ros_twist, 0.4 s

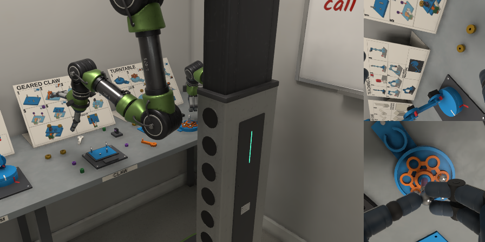R 402 -275 95, 1 0 -100, -85 52 -1, 5, tips 0 -12 129, 12 9 130, -12 12 131. L 464 341 232, 80 21 -56, -54 -14 -83, 126, tips 0 75 145, 12 -74 147, -12 -74 147. Base. Camera -733 751 692, 70 -59 -39, -65 -76 -1

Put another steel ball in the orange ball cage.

right_twist: {linear: {x: -0.026, y: -0.007, z: -0.084}, angular: {x: 0.00, y: 0.00, z: 0.00}}
right_gripper: {position: 0.000}
right_thumb: {thumb_x: 0.000, thumb_y: 0.000, thumb_z: 0.000}
right_index: {index_x: 0.000, index_y: 0.000, index_z: 0.000}
right_middle: {middle_x: 0.000, middle_y: 0.000, middle_z: 0.000}
left_twist: {linear: {x: 0.000, y: 0.000, z: 0.000}, angular: {x: 0.00, y: 0.00, z: 0.00}}
left_gripper: {position: 0.126}
left_thumb: {thumb_x: 0.000, thumb_y: 0.000, thumb_z: 0.000}
left_index: {index_x: 0.000, index_y: 0.000, index_z: 0.000}
left_middle: {middle_x: 0.000, middle_y: 0.000, middle_z: 0.000}
cmd_vel: {linear: {x: 0.000, y: 0.000}, angular: {z: 0.000}}
